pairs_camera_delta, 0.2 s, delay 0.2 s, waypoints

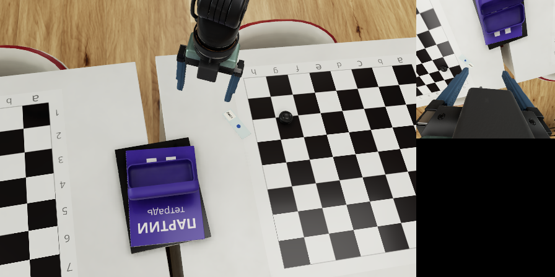R -6 -92 803, -11 39 92, -97 -24 -2, 80. Camera 870, 11 -39 -92

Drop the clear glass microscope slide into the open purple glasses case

position x=+40 y=+13 z=+41 rotation rx=-2.0 ry=+6.9 rz=+15.4
